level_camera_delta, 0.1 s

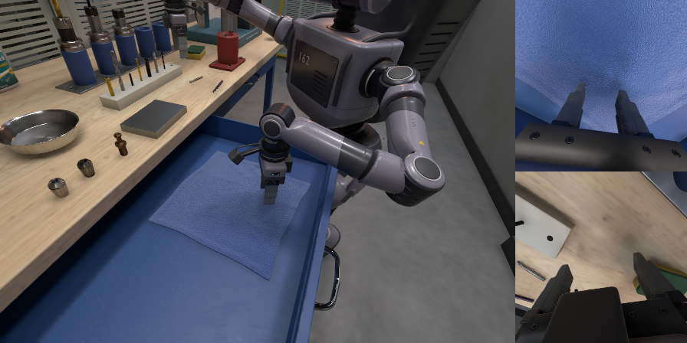R -271 299 1012, 0 100 0, -43 0 90, 94. L 56 468 455, -1 100 0, -12 0 99, 46. Camera 1260, 4 66 75, 100 -6 0

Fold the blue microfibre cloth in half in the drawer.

R500500500 L497499447499516501488
